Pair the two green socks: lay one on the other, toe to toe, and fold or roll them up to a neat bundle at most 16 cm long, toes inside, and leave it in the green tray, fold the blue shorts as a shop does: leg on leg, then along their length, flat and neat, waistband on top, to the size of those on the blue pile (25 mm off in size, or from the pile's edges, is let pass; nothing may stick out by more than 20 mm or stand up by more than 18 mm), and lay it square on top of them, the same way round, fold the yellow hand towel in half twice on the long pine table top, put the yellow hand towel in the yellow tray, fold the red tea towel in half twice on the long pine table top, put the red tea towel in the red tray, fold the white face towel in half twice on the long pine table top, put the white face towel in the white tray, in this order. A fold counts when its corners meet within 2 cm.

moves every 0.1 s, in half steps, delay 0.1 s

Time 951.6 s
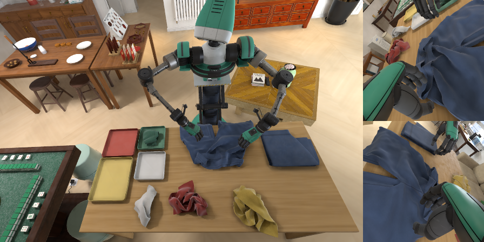C552 R501744413500600500594500465040t515519624i521574625m504574625r488575621l472577609e427673482 L578744396499600500595501533041t515481624i521425625m504426625r488425621l473423609e643692473

B525500500
L499506492502500499500 B529500500
B529500499
L501498502 B525500499
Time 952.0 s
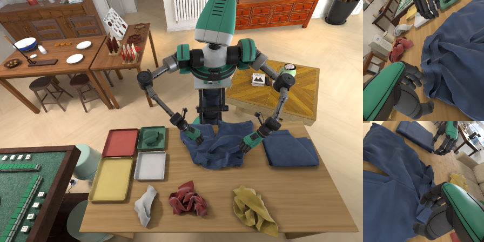C552 R501744403500600500593500465040t515519624i521574625m504574625r488575621l472577609e427673473 L578744386499600500595501533041t515481624i521425625m504426625r488425621l473423609e642692464

B517500500
B508500500
hold
hold
